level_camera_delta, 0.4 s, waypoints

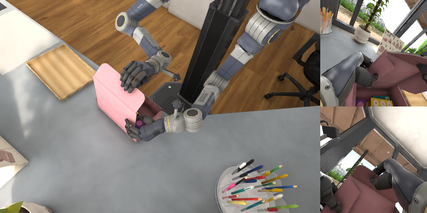R -40 547 386, -56 26 -78, -11 -96 -24, 0, tips 17 46 121, 21 58 126, 4 56 127, -13 55 122, -27 59 109. L -41 661 323, -80 33 51, 54 0 84, 3, tips 15 -36 122, 23 -53 124, 4 -55 124, -12 -58 120, -28 -63 109. Base. Camera 1554, 10 86 51, 99 -11 0

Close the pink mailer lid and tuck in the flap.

R503517503500500499500t502522488i498482492m500488494r501494498l501498499 L499501501500500500497t504483494i497514493m500510494r500503499l500501500 B500500500
